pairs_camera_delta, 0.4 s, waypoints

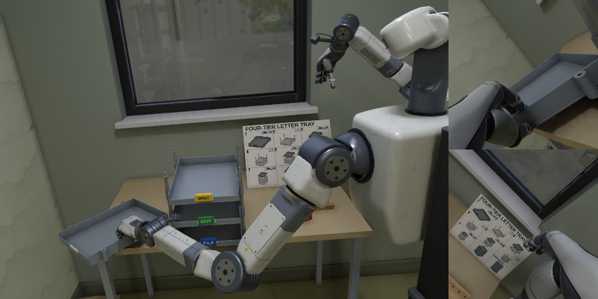R 381 -250 1282, 8 93 36, -20 -34 92, 96, tips 15 -12 123, 21 106 124, 4 106 125, -13 107 122, -28 104 102. L -324 313 1211, -29 70 65, 65 65 -40, 0, tips 15 -38 124, 23 -54 125, 5 -53 124, -13 -53 122, -27 -62 109. Base. Camera 761, -8 -93 -36

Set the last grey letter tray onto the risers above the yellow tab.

R: position x=+1 y=+0 z=-1 | L: position x=-1 y=-21 z=-9 rotation rx=+0.6 ry=-0.3 rz=+0.6 grip=-1 thumb thumb_x=+3 thumb_y=-27 thumb_z=-12 index index_x=-3 index_y=+14 index_z=-5 middle middle_x=+0 middle_y=+5 middle_z=-2 ring ring_x=+1 ring_y=+4 ring_z=-2 little little_x=+1 little_y=+1 little_z=+0 | base forward=+0 left=+0 turn_left=+0.0
